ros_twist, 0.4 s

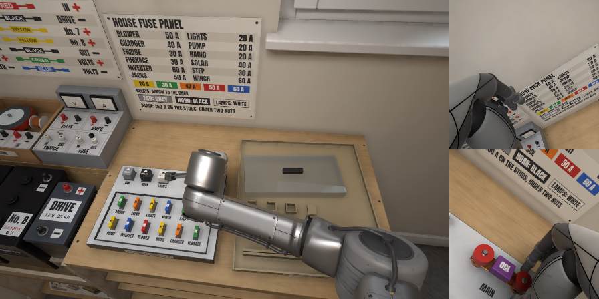R 694 -121 55, -1 0 -100, 99 -10 -1, 18, tips 15 27 134, 16 76 136, 7 47 79, -11 43 71. L 688 70 619, 0 0 -100, -100 0 0, 104, tips 9 10 133, 25 -112 135, 7 -113 135, -11 -113 131. Base. Camera 257 -187 711, 65 4 -76, 2 -100 -3

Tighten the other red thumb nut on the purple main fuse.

right_twist: {linear: {x: -0.002, y: -0.003, z: 0.003}, angular: {x: 0.01, y: 0.00, z: 1.17}}
right_gripper: {position: 0.018}
right_thumb: {thumb_x: 0.000, thumb_y: 0.000, thumb_z: 0.000}
right_index: {index_x: 0.000, index_y: 0.000, index_z: 0.000}
right_middle: {middle_x: 0.000, middle_y: 0.000, middle_z: 0.000}
right_ring: {ring_x: 0.000, ring_y: 0.000, ring_z: 0.000}
left_twist: {linear: {x: 0.001, y: -0.002, z: 0.000}, angular: {x: 0.00, y: 0.00, z: 0.00}}
left_gripper: {position: 0.104}
left_thumb: {thumb_x: 0.000, thumb_y: 0.000, thumb_z: 0.000}
left_index: {index_x: 0.000, index_y: 0.000, index_z: 0.000}
left_middle: {middle_x: 0.000, middle_y: 0.000, middle_z: 0.000}
left_ring: {ring_x: 0.000, ring_y: 0.000, ring_z: 0.000}
cmd_vel: {linear: {x: 0.000, y: 0.000}, angular: {z: 0.000}}
